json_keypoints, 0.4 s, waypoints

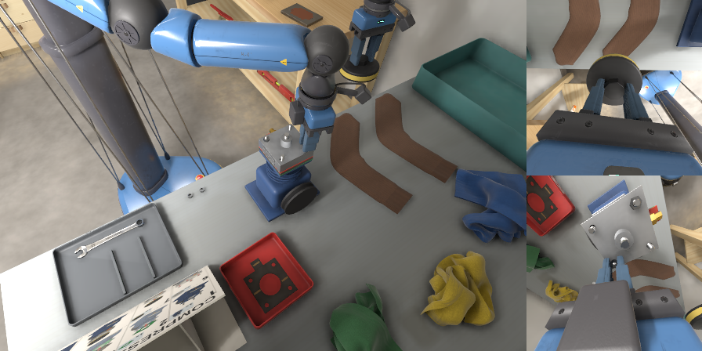R 688 -23 1080, 0 0 -100, -70 71 0, 12. L 688 298 1107, 0 0 -100, -60 -80 0, 36. Base. Camera 830 -452 1589, -29 49 -82, 86 51 0
{"right": {"points": [688.3, -22.7, 1199.8, 699.2, -34.4, 1079.8, 676.6, -11.4, 1079.9]}, "left": {"points": [688.1, 298.7, 1227.3, 671.3, 276.0, 1107.4, 705.1, 320.6, 1107.2]}, "base": [0.0, 0.0, 0.000]}

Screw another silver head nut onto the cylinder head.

{"right": {"points": [688.0, -23.2, 1200.0, 702.9, -38.7, 1079.9, 672.5, -8.0, 1080.0]}, "left": {"points": [688.7, 297.7, 1228.1, 682.2, 289.6, 1108.1, 694.2, 305.5, 1108.0]}}
